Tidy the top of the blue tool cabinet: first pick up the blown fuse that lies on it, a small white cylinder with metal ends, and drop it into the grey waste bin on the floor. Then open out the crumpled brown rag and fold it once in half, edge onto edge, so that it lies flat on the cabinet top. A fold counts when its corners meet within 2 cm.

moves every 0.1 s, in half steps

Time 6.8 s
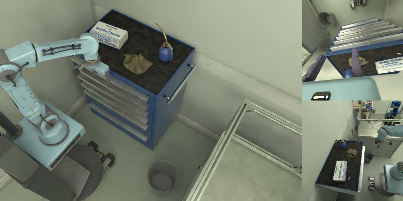C558 R439739435500600500416500555072e373672389

R500500500500500500496
R494506521502490498500
R482514556505476497494
R473520579505466495500
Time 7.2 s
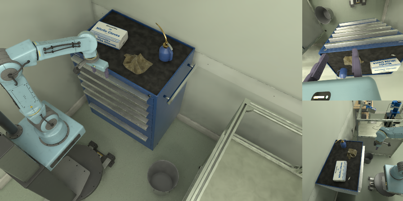C558 R436741442501600502411500545064e374672390

R474522585505464493495
R474522585505464493500
R474524585505464493496
R472524584507464495500
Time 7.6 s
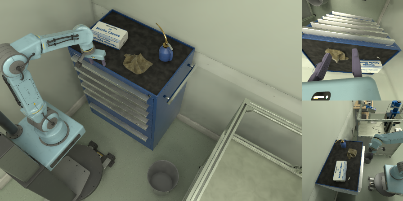C558 R430746461505600507402504519055e377672397

R472522584507464495495
R474520585507464493500
R474522585507464493495
R474522585507464495500
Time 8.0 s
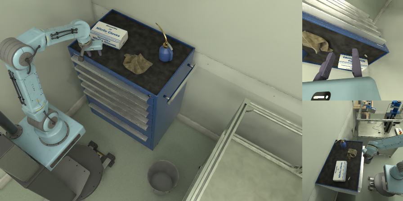C558 R424751479506599513401508492046e380673406

R474522585507464495496
R474524585507464493500
R474524585507464493495
R473526582507464493500
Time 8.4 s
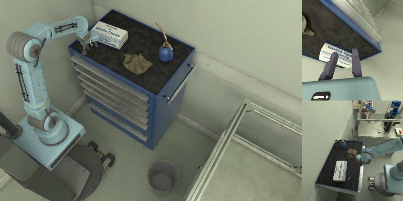C558 R418756497506598519407513465037e383675417

R475528583505464493496
R475532583505472495500
R472540584504482499495
R472546588502492498500
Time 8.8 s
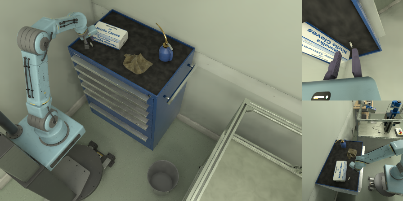C558 R412764515505597523415516449028e386680431

R472550588
R478540565
R491520527
R500502502502500500500
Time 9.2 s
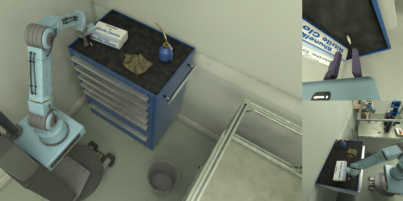C558 R408770526506597523416517449028e387686443

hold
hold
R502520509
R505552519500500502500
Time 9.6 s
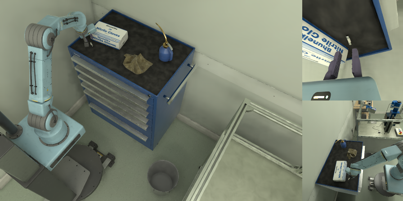C558 R408773527505597524416517449028e387687444

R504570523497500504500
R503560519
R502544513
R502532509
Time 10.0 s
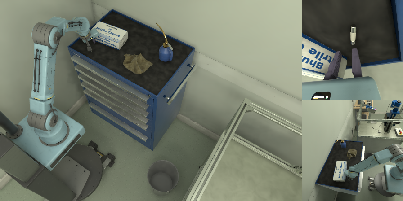C558 R409786531504597523415515449028e390693452

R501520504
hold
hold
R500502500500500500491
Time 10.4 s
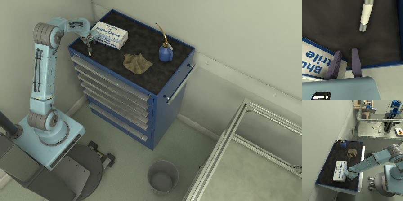C558 R409787532504597523415516449028e390694453

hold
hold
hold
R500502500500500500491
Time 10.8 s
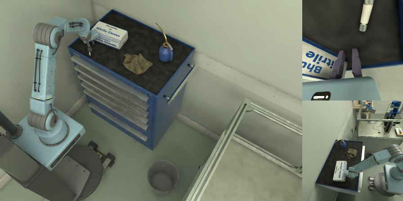C558 R409787532504597523415516449017e391694453

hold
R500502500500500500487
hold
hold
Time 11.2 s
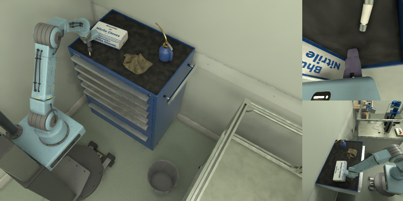C558 R409787532504597523415516449000e391694453

hold
R499470486500500500519
R498440469498502502524
R497442459491510502500
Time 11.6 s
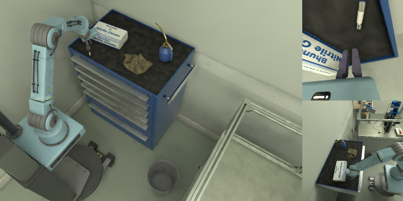C558 R409779527504598522414514450016e390690448

R499468459485516505520
R498486457480520507500
R499492449479520506505
R500496447479520506500
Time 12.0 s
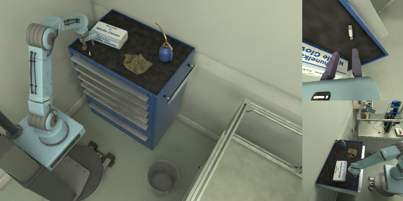C558 R409776517502600507408504462034e387687444

R501496451481520505500
R499498469487512504500
hold
hold
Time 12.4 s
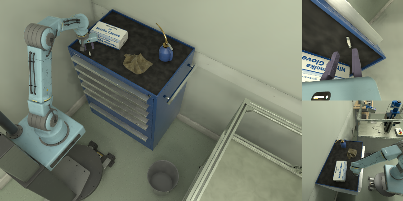C558 R409775512500600500405500469034e387686443

R500500500500500500500
R500506500500502500500
R502534500500504500500
R502564500500508500500
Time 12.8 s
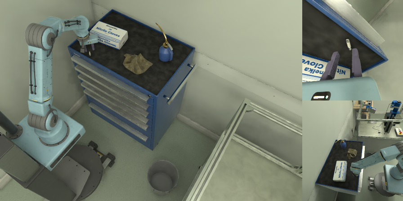C558 R409780512500600500404500471034e387687444

R502562500
R502538500
R500516498
R500506500
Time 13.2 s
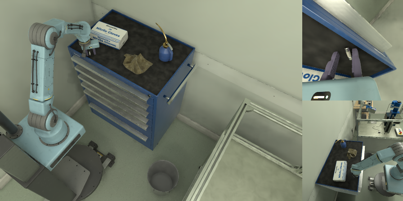C558 R409788512500600500404500473034e389690448

hold
R500502500500500500490
hold
hold
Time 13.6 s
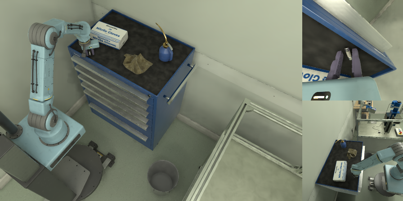C558 R409788512500600500404500473024e389690448

hold
R500502500500500500490
hold
hold
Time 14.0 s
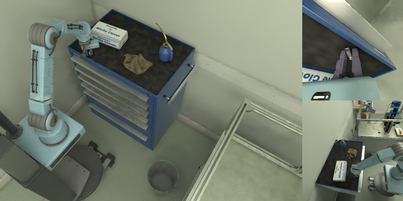C558 R409788512500600500404500473014e389690448

hold
R500502500500500500486
hold
hold
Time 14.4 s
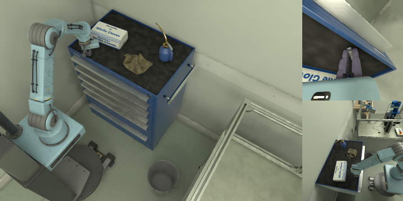C558 R409788512500600500404500473008e389690448

hold
R500496500
R500468500
R500434500
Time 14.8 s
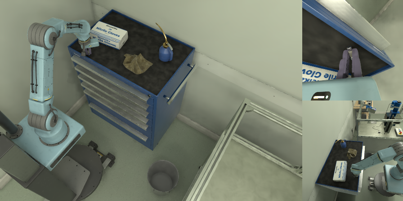C558 R409783512500600500404500473008e388689447

R500416500
R500424500
R500454500
R500484500
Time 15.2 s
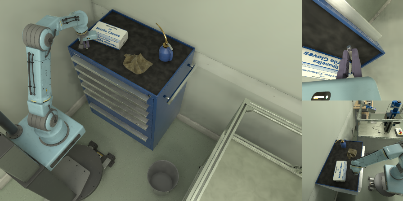C558 R409770511500600500404500473008e387685441

hold
hold
R523500462500506500500e496488479
R547502423500514498500
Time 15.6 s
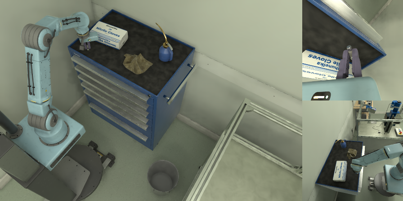C558 R413770506500600500403500476008e386684439

R556500405500516498500
R556502406500516498500
R555504408500516498500
R558504407498516498500
